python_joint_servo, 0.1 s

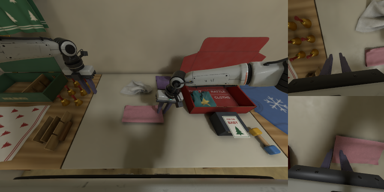R joints 93 30 -117 95 -86 57 -118, 462 -110 27, 0 14 -99, 0 99 14, 28. L joints 107 43 -124 79 107 -72 29, 542 315 124, 0 1 -100, -1 -100 -1, 28. Torso joints 345. Base. Head 0 50. Camera 147 0 550, 64 0 -77, 0 -100 0
right.servo_j([1.617, 0.524, -2.043, 1.658, -1.494, 0.994, -2.053])
right.gripper.move(0.028)
left.servo_j([1.872, 0.742, -2.157, 1.373, 1.868, -1.253, 0.511])
left.gripper.move(0.028)
torso.move(0.345)
base.move(0.000, 0.000, 0.000)
head.move(-0.001, 0.871)

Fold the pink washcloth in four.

right.servo_j([1.614, 0.522, -2.043, 1.651, -1.494, 0.992, -2.056])
head.move(-0.002, 0.870)
